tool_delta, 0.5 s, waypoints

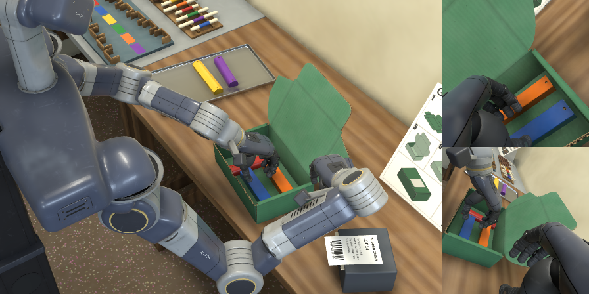R 179 1076 944, -5 97 25, -19 -26 95, 39, tips 15 20 124, 21 74 125, 4 74 126, -13 75 122, -27 77 110. L 55 1190 1100, 0 100 0, -92 1 -38, 34, tips 16 -22 124, 21 -71 125, 4 -71 125, -13 -72 121, -27 -73 109. Base. Camera 1259, -2 70 71, 100 3 0

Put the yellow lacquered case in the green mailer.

R500500500500500500499t500500500i500500500m500500500 L437500466500500499504t499502500i500498500m500497501r500498500l500498500 B500500500
